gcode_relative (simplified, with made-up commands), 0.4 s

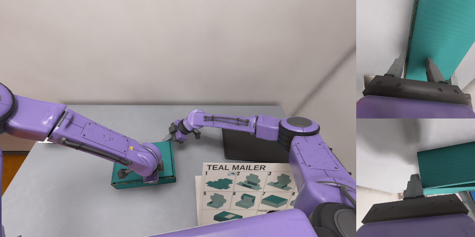R 503 -11 60, 1 67 -74, -100 2 0, 0. L 342 54 103, 13 0 -99, 99 -2 13, 56. Base. Head -9 53. Camera 123 -11 739, 60 -9 -80, -16 -99 0

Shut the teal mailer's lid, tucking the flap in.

T1 G91 G1 X0.0 Y0.0 Z0.0 A0.0 B0.0 C0.0 S0.1
T2 G91 G1 X0.2 Y0.1 Z-7.1 A0.1 B3.1 C0.0 S56.0
